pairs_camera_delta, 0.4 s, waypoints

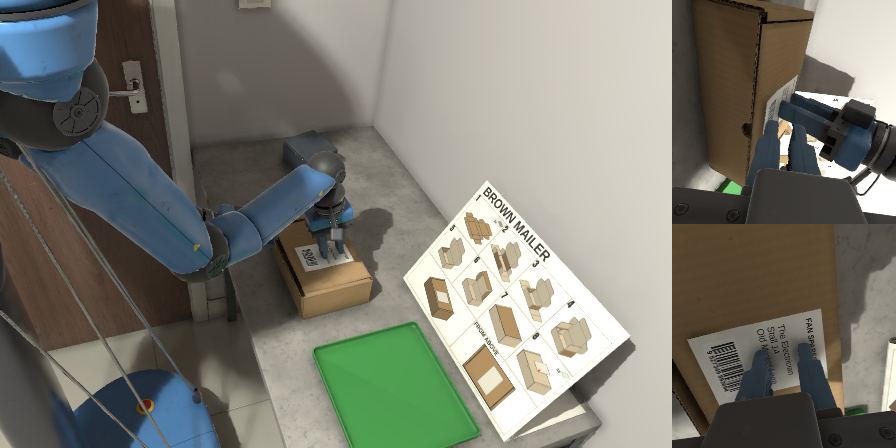R -11 55 1197, 4 71 70, 93 -29 24, 27. L -143 29 1161, 88 18 45, 41 -76 -50, 12. Base. Camera 1726, 9 -74 -66

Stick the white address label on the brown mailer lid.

R: position x=-32 y=+4 z=-12 rotation rx=+0.3 ry=+0.2 rz=-0.1 grip=+1 | L: position x=-35 y=-73 z=+2 rotation rx=+0.2 ry=-0.2 rz=-0.7 grip=+38 | base forward=+0 left=+0 turn_left=+0.0
